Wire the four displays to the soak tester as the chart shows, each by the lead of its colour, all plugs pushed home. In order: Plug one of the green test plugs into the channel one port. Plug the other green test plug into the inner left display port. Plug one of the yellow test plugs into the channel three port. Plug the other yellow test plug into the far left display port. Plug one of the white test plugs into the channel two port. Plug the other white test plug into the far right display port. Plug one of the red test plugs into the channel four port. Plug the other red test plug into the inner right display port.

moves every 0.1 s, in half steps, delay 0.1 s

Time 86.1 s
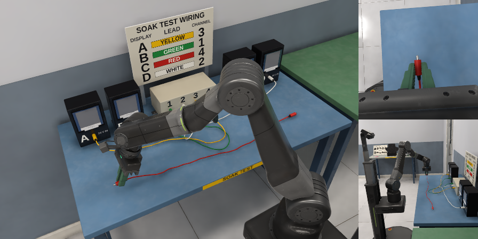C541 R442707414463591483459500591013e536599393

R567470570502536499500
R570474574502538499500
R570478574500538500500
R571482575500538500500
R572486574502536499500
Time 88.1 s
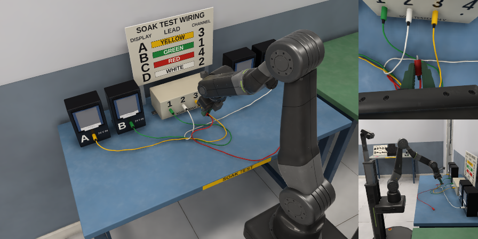C541 R520704497479592534585500553013e562593412

R548532588500518500500
R528530583
R508522572502502499500
R494512555
R490506538
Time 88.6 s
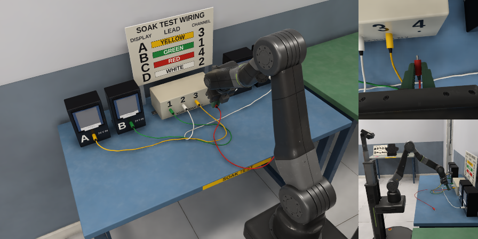C541 R528711519483592536590500543013e558601429

R494502519
hold
hold
hold
hold
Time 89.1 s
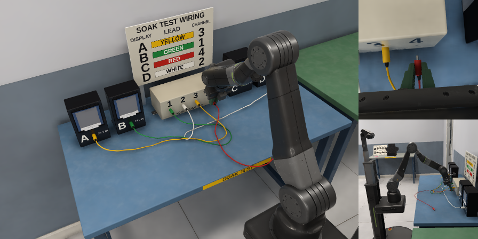C541 R527712523483592536590500543013e557602431

hold
R501498497
R499498496
hold
hold
hold
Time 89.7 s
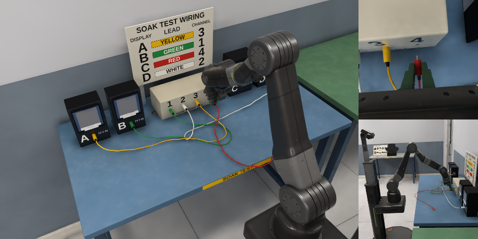C541 R526712522483592536590500543013e557602431

hold
R500500510
R496500519
R495498521
R494498516
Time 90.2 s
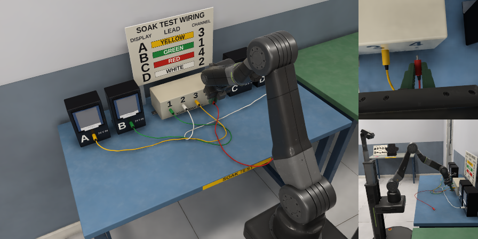C541 R526712525483592536590500543013e557604433

R493498512
R493498512
R493498512
R494498516
R492498517
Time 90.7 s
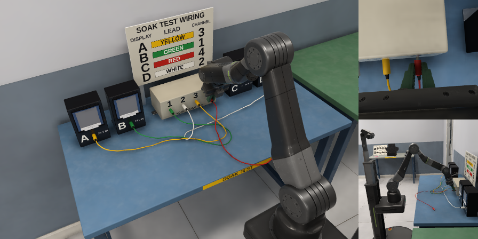C541 R524712529483592535590500543013e555605435

R491498518
R495498513
R495498513
hold
hold
R499498506
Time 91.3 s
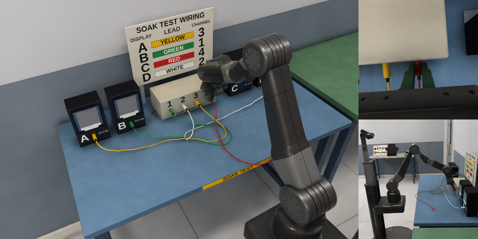C541 R524712530484593534590500543013e555606436

R502498499
R502498496504500502500
hold
hold
R502498499500500500516
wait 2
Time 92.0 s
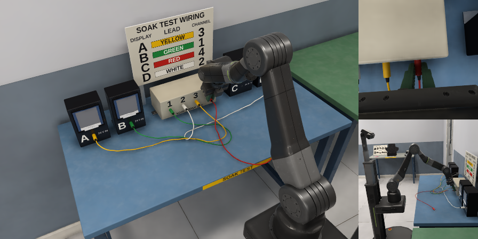C541 R524712530483592536590500543013e555605436

hold
hold
R501498497
R504490492
R510474486
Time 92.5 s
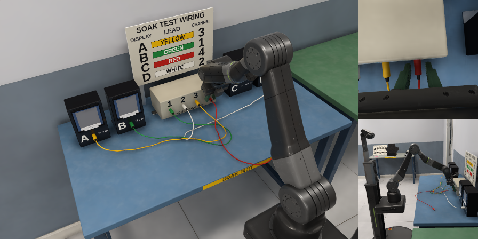C541 R524712530483592536590500543029e556605435

R520458476500504500500
R538450467500508500500
R556454462500516500500
R571464461500528500500
R582474464500534500505
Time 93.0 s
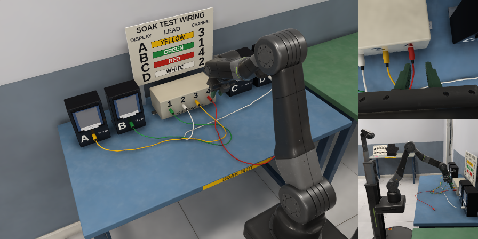C541 R534701522486592538594500534029e564597423

R588482469500534500500
R590488472500536500500
R592492476499536498500
R593494477499536498505
R594498482502536499497
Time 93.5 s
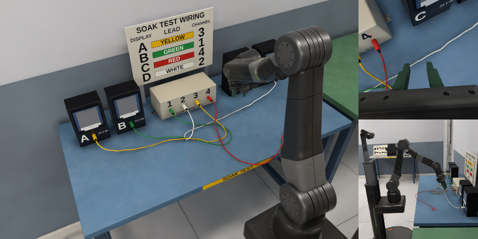C541 R559697514499592540600501501034e572592414

R595500483502534499500
R594504485499534498500
R595508486499536498500
R594512489500536500500
R593518490500536500500
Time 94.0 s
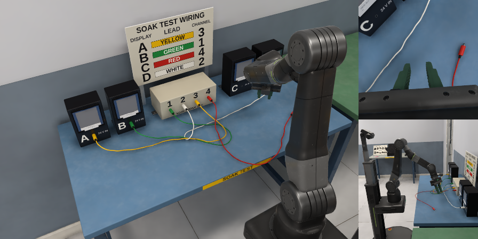C541 R585698510513592538595500467031e578592414

R591524491499536498500
R585528490501532497500
R578530493502528499500
R564528495500520500500
R547526494499510498500
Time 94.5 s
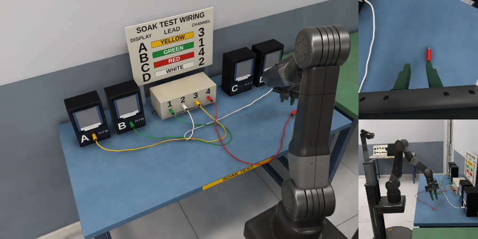C541 R609706509523592532581501441031e583594421

R527516496
R511506498
hold
hold
hold
hold
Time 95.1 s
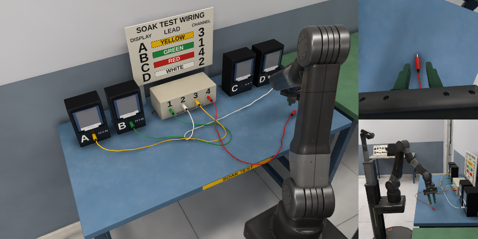C541 R614709508525592531579500439031e584595423

hold
R497498499
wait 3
R502510499
R502524503501502502500
R505540507
